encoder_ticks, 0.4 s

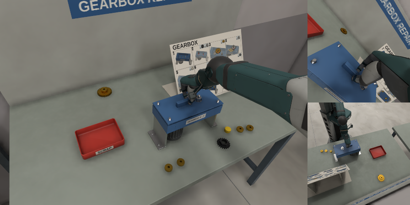R joints 42 18 93 32 -10, 512 -393 176, -6 -8 -99, 83 -56 0, 2, tips 15 34 124, 16 57 125, 7 44 64. Torso joints 480. Base. Camera 364 178 699, 33 -64 -69, -88 -48 3
2525,2251,3104,2410,1939,2,15,34,124,16,57,125,7,44,64,480,0,0,2048

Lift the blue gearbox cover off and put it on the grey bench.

2525,2240,3078,2446,1939,0,16,46,121,18,45,121,7,45,63,480,0,0,2048
